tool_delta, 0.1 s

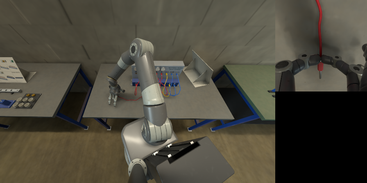R -219 861 506, -2 100 -5, -37 -5 -93, 0, tips 0 -13 158, 30 107 170, 0 9 160, -30 107 170. Base. Head -24 56. Camera 1699, 0 83 55, 100 0 0

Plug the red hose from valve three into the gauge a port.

R500500500t500503499i500508495m500494497r500507495 B500500500
